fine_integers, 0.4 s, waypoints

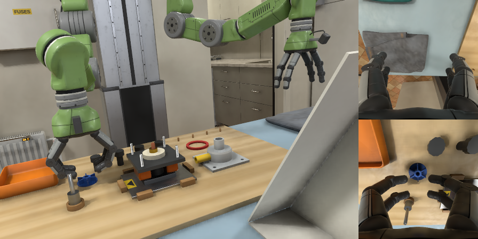R 514 -276 41, 1 0 -100, 0 100 0, 37, tips 18 -27 130, 18 27 130, -18 26 130, -18 -26 130. L 478 386 153, 0 0 -100, 0 -100 0, 126, tips 18 74 147, 18 -74 147, -18 -74 147, -18 74 147. Base. Camera 1091 -290 280, -89 38 -25, 41 91 -9
51399,-27612,4140,57,31363,-2,3712,1844,-2656,13036,1842,2656,13029,-1842,2606,13011,-1842,-2607,13029,47829,38582,15318,31415,2,-33,12610,1842,7400,14657,1842,-7407,14654,-1842,-7406,14654,-1842,7408,14653,0,0,0

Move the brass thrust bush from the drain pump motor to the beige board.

55360,-19841,11879,-3881,31183,-22,3750,1844,-2676,13036,1842,2730,13009,-1842,2573,12977,-1842,-2617,13020,47842,38599,15305,31420,1,-38,12610,1842,7402,14656,1842,-7410,14652,-1842,-7410,14652,-1842,7410,14652,-1,-2,0
